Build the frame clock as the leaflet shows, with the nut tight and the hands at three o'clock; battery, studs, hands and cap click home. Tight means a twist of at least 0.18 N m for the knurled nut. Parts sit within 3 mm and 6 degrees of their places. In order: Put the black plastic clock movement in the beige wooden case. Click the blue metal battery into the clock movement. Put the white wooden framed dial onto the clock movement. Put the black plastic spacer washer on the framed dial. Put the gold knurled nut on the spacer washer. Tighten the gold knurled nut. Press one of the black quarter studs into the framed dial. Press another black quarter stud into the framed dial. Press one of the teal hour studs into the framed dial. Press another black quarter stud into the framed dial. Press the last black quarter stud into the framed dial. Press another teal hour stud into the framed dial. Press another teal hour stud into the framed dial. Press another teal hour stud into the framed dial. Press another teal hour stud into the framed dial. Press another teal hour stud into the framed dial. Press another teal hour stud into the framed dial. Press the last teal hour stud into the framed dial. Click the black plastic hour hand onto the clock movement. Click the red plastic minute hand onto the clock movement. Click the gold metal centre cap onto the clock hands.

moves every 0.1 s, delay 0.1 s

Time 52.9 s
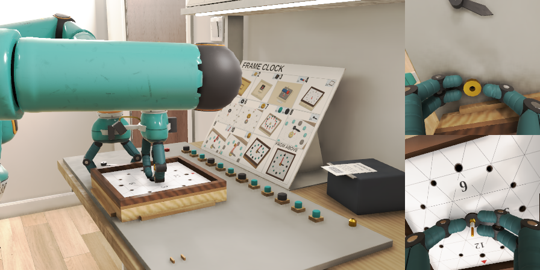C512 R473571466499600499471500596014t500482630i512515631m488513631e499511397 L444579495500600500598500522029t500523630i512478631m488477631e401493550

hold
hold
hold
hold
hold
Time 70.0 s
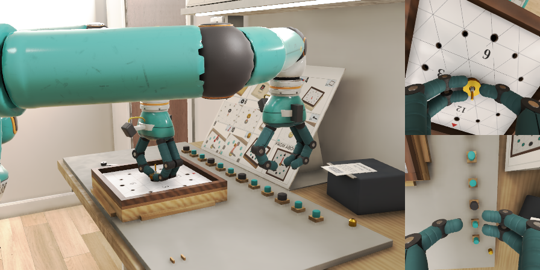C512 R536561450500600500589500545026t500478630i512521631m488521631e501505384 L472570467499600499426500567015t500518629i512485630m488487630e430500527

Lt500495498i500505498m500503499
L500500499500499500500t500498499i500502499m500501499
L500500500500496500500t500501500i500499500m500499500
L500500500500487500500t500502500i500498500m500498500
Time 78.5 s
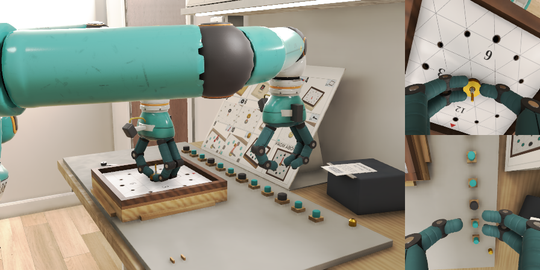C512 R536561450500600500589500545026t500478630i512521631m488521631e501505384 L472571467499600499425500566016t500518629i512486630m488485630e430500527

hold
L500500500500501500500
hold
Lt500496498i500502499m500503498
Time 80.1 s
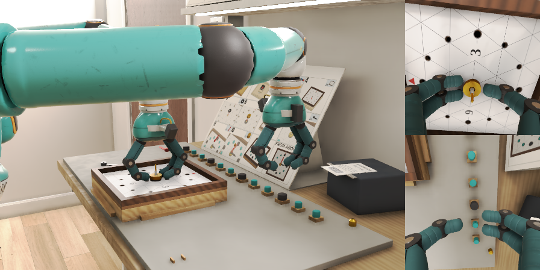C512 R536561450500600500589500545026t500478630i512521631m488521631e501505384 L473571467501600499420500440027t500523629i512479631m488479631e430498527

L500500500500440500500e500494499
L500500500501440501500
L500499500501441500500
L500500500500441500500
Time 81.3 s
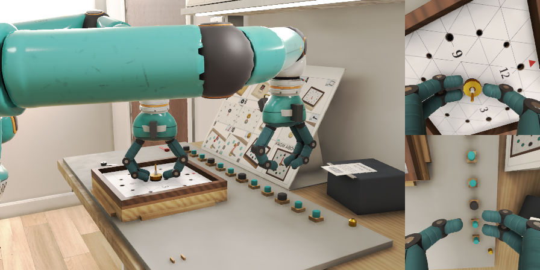C512 R536561450500600500589500545026t500478630i512521631m488521631e501505384 L472571467500600502599500515027t500523629i512479631m488479631e431493524

L500500500500462500500
L500500500500474500500
L500500500500486500500
hold
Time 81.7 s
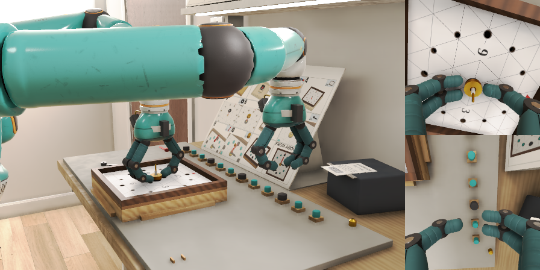C512 R536561450500600500589500545026t500478630i512521631m488521631e501505384 L472571467499600501575500566027t500523629i512479631m488479631e431492524

hold
Lt500495500i500504500m500504500
Li500505500m500505500
L500500501t500495500i500505500m500505500
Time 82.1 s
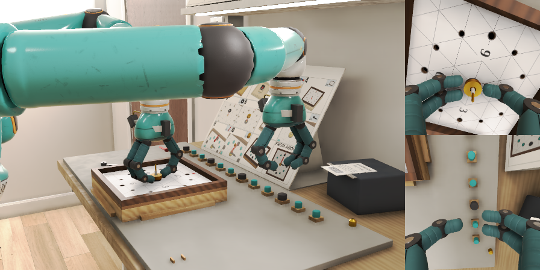C512 R536561450500600500589500545026t500478630i512521631m488521631e501505384 L472571467499600501572500569026t500522629i512479631m488479631e431492524

Lt500501500i500505500m500505500
L500500500i500505500m500501500
Li500505500
Lt500497498i500501499m500502499
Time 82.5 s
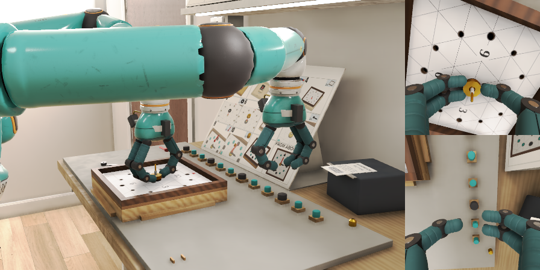C512 R536561450500600500589500545026t500478630i512521631m488521631e501505384 L472571467499600501572500569019t500520630i512485631m488484631e431492525

Lt500494497i500501498m500504498
Lt500495498m500503498
hold
L500500500500502500500i500502499m500503499
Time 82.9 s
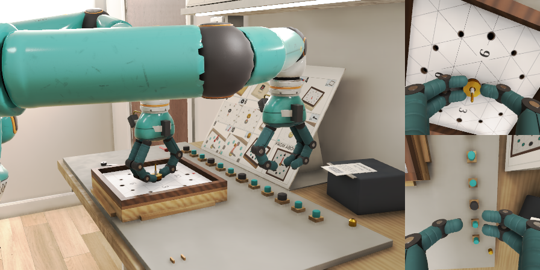C512 R536561450500600500589500545026t500478630i512521631m488521631e501505384 L472571467499600501572500569017t500519629i512485630m488484630e431492524

L500500500500509500500t500496498i500503498
L500500500500518500500
L500500500500530500500t500495498i500504498m500505498
L500499500500542500500i500504499e500500500
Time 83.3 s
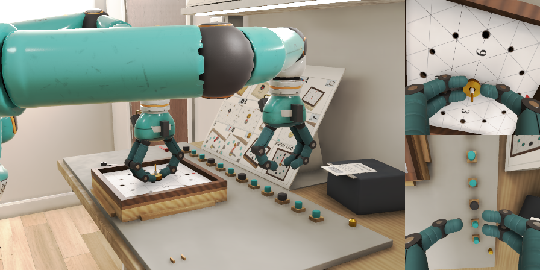C512 R536561450500600500589500545026t500478630i512521631m488521631e501505384 L472571467499600501578500562017t500519629i512485630m488484630e431493525

L500499500499551500500
L500500500499556500500t500495498
L500500500499559500500t500494498i500505498m500505498
L500500500500559500500t500493497m500506497e499502502
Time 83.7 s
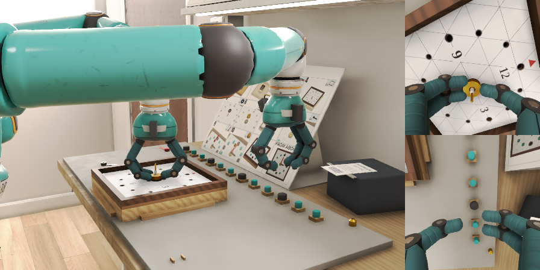C512 R536561450500600500589500545026t500478630i512521631m488521631e501505384 L473571467499600501600501502016t500519629i512486630m488485630e431494525

L500500500499558499500i500506497
L500500500499557499500t500492496m500507497
L500500500499550500500
L500500500500540500500
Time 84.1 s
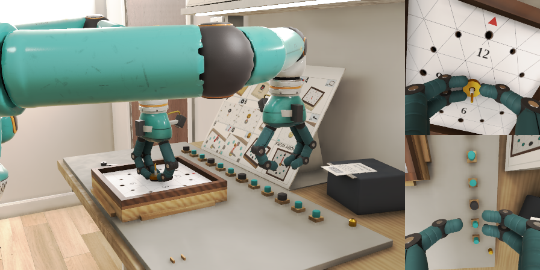C512 R536561450500600500589500545026t500478630i512521631m488521631e501505384 L473571467501600501566500425016t500518629i512486630m488485630e430496526

L500500500500526500500e500499500
L500500500500515500500t500494498i500505498m500505498
Lt500498499i500502499m500502499
L500500500500498500500t500501500i500499500m500499500
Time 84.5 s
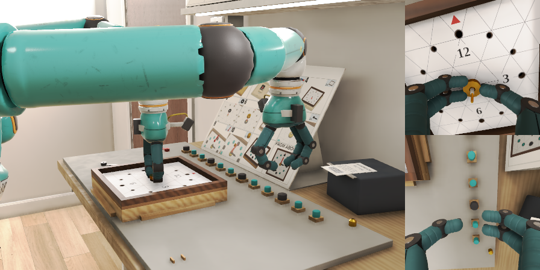C512 R536561450500600500589500545026t500478630i512521631m488521631e501505384 L472571467501600501519501402016t500518629i512486630m488485630e430496526

L500500500500487500500t500502500i500498500m500498500
L500500500500480500500t500503500i500496500m500497500
L500500500500480500500t500504500i500495500m500496500
L500500500500485500500
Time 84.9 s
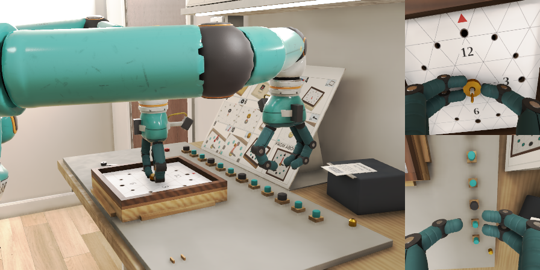C512 R536561450500600500589500545026t500478630i512521631m488521631e501505384 L472571467501600501534500406020t500521629i512484630m488483630e430496526

L500500500500492500500t500501500i500496500m500497500
L500500500500497500500m500498500
hold
Lm500499500
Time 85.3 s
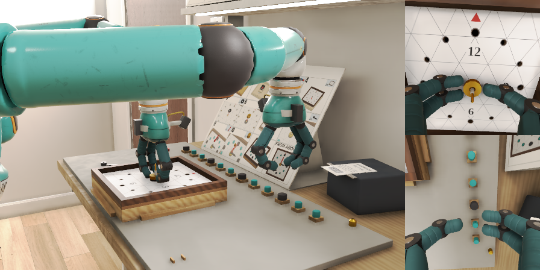C512 R536561450500600500589500545026t500478630i512521631m488521631e501505384 L472571467501600501547500412026t500523629i512480631m488480631e430496526

Lt500494500i500504500m500504500
Li500505500m500505500
hold
Lt500502500i500505500m500505500
Li500501500m500505500
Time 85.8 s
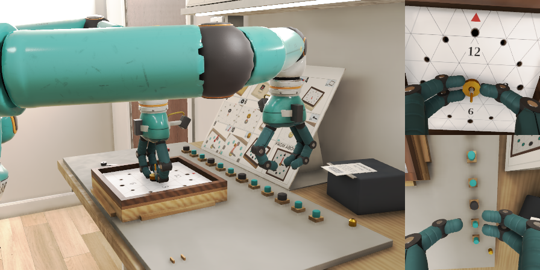C512 R536561450500600500589500545026t500478630i512521631m488521631e501505384 L473571467501600501547500412020t500519630i512482631m488482631e430496526

Lt500498498i500503499m500502499
Lt500488494i500507496m500507496
Lt500482490i500513493m500511493
Lt500487493i500510495m500509495
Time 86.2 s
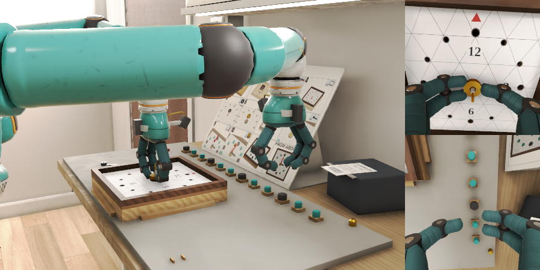C512 R536561450500600500589500545026t500478630i512521631m488521631e501505384 L472571467501600501547500412017t500519629i512484630m488485631e430496526

Lt500486492i500511495m500512494
L500500501500502500500
L500500501500508500500t500485492m500513493
L500500500500514500500
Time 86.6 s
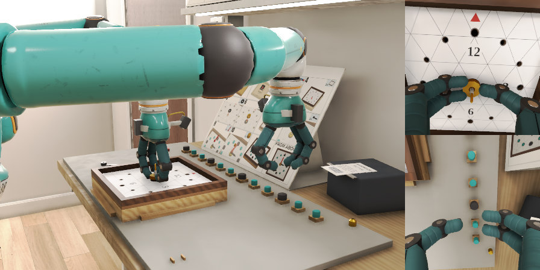C512 R536561450500600500589500545026t500478630i512521631m488521631e501505384 L473571467501600501546500411015t500518629i512486630m488485631e430496526

L500500500500518500500t500485491i500511494
L500500500500521500500i500512494m500514492
L500500500500522500500t500484491e499497501
L500500500500521500500t500484490m500515491
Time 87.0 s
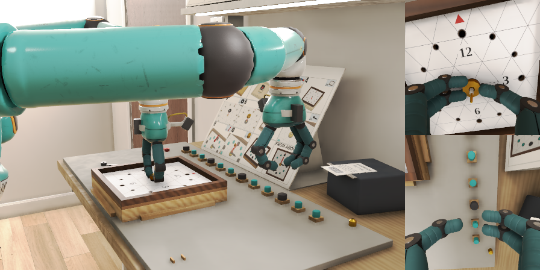C512 R536561450500600500589500545026t500478630i512521631m488521631e501505384 L473571467501600501522500403015t500517629i512486630m488485631e430497526

L500500500500521500500t500483489i500513493m500516491
L500500500500522500500t500482488i500515492m500517490
L500500500499522500500
L500500500499521500500
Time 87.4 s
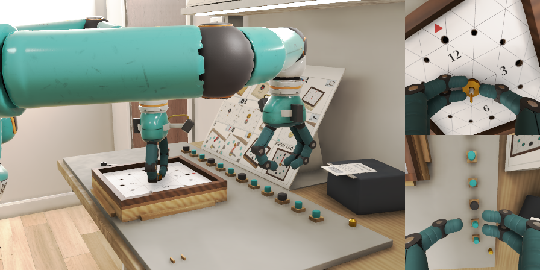C512 R536561450500600500589500545026t500478630i512521631m488521631e501505384 L473571467501600501491501400015t500517629i512486630m488485631e430497526

L500500500500521499500
L500500500500521499500
L500500500500516500500
L500500500500511500500
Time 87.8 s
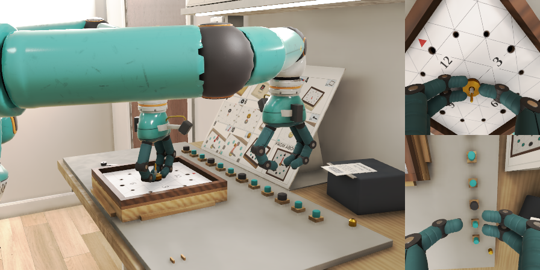C512 R536561450500600500589500545026t500478630i512521631m488521631e501505384 L472571467502600500461500408015t500517629i512485630m488485631e430497527

L500500500500498500500
hold
hold
hold
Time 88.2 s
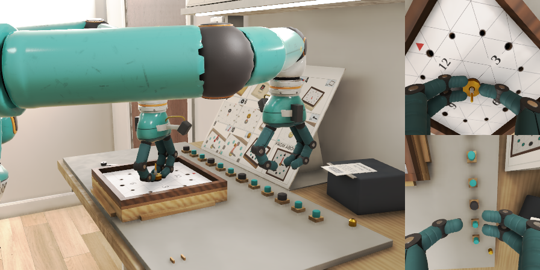C512 R536561450500600500589500545026t500478630i512521631m488521631e501505384 L472571467501600500458500409015t500517630i512485630m488485631e430498527

hold
L500500500500499500500t500485491i500511494m500513493
L500500500500496500500t500495497i500504498m500505498
L500500500500487500500t500501500i500499500m500499500
L500500500500477500500t500502500i500498500m500498500
L500500500500469500500t500504500i500497500m500496500
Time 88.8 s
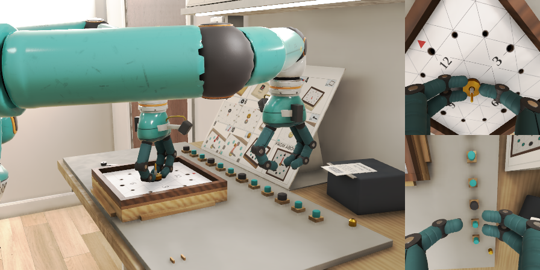C512 R536561450500600500589500545026t500478630i512521631m488521631e501505384 L472571467501600500466500406016t500518629i512485630m488485631e430498527

L500500500501466500500t500504500i500496500m500496500
L500500500501473500500t500504500i500495500m500495500
L500500500500483500500t500502500
L500500500500492500500
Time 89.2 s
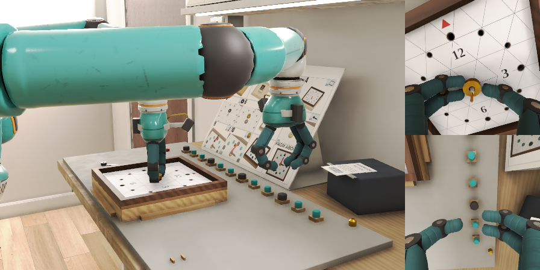C512 R536561450500600500589500545026t500478630i512521631m488521631e501505384 L472571467501600501509501400025t500522630i512481630m488481631e430497527

hold
L500500500500500500500t500499500
hold
Lt500494500i500504500m500505500
Li500505500
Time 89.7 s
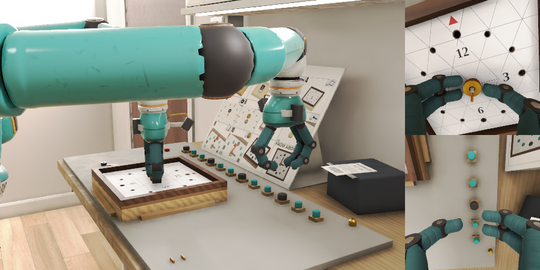C512 R536561450500600500589500545026t500478630i512521631m488521631e501505384 L472571467501600501516501401027t500523630i512478631m488478631e430497527

Li500505500m500506500
L500500501t500502500i500505500m500506500
Li500505500m500503499
Li500505500m500500499
